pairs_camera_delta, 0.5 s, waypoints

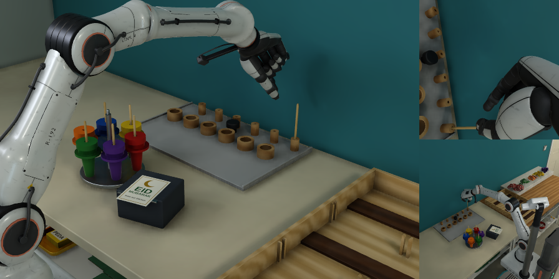R 169 -134 1600, 50 76 42, 6 -51 86, 6, tips 21 47 176, 22 86 178, 9 62 106, -14 57 94, -30 56 85. Base. Camera 779, 0 -90 -44

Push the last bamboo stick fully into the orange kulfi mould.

position x=+68 y=+12 z=+13 rotation rx=+0.3 ry=+6.0 rz=+2.6 grip=+1 thumb thumb_x=+0 thumb_y=+0 thumb_z=+0 index index_x=+0 index_y=-1 index_z=+0 middle middle_x=+0 middle_y=+0 middle_z=+0 ring ring_x=+0 ring_y=+0 ring_z=+0 little little_x=+0 little_y=+0 little_z=+0 | base forward=+0 left=+0 turn_left=+0.0
